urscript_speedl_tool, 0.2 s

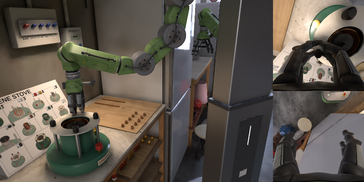R 470 223 1444, 0 100 0, -91 0 -41, 126, tips 18 -74 147, 18 74 147, -18 74 147, -18 -74 147. L -277 359 811, 0 100 0, 8 0 -100, 0, tips 19 5 145, 18 -5 145, -18 -15 147, -18 15 147. Base. Camera 542, -1 33 95, 100 4 0

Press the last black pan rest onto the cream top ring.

speedl(in_tool([0.000, 0.000, 0.000, 0.00, 0.00, 0.00]), a=5) # right
rq_move(0) # right
set_thumb([0.000, 0.000, 0.000]) # right
set_index([0.000, 0.000, 0.000]) # right
set_middle([0.000, 0.000, 0.000]) # right
set_ring([0.000, 0.000, 0.000]) # right
speedl(in_tool([0.000, 0.000, 0.000, 0.00, 0.00, 0.00]), a=5) # left
rq_move(254) # left
set_thumb([0.000, 0.000, 0.000]) # left
set_index([0.000, 0.000, 0.000]) # left
set_middle([0.000, 0.000, 0.000]) # left
set_ring([0.000, 0.000, 0.000]) # left
set_base([0.000, 0.000, 0.00])
